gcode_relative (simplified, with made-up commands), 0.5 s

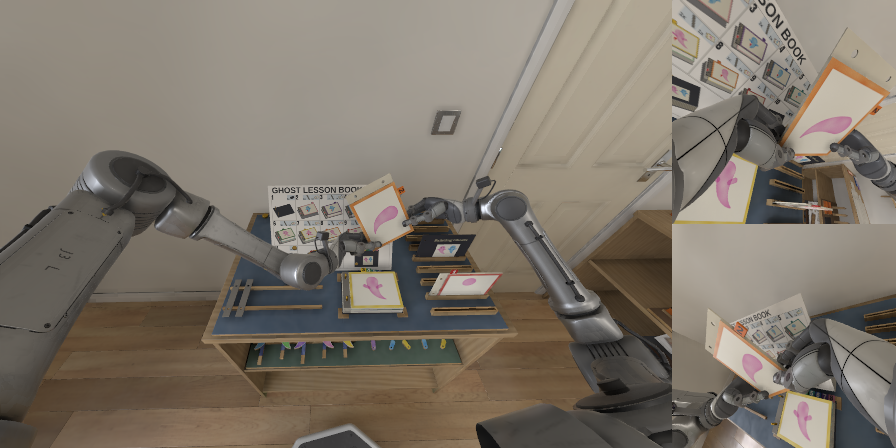R 559 -306 1053, -10 93 -36, 96 -1 -28, 0, tips 17 41 134, 25 58 136, 7 56 134, -11 54 131. L 544 -218 1000, -9 -99 -10, -93 5 36, 0, tips 17 -42 134, 26 -58 135, 7 -58 134, -11 -44 63. Base. Head -12 41. Camera 138 -20 1463, 73 -15 -67, -20 -98 0

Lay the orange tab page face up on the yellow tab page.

T1 G91 G1 X0.0 Y0.0 Z0.0 A0.0 B0.0 C0.0 S6.9
T1 M100 (thumb) -2.4 -17.9 3.9
T1 M100 (index) 2.5 12.3 2.2
T1 M100 (middle) 0.4 7.8 0.9
T1 M100 (ring) 0.0 6.1 1.3
T2 G91 G1 X0.0 Y0.0 Z0.0 A0.0 B0.0 C0.0 S0.1
T2 M100 (ring) 0.0 -2.3 -1.2
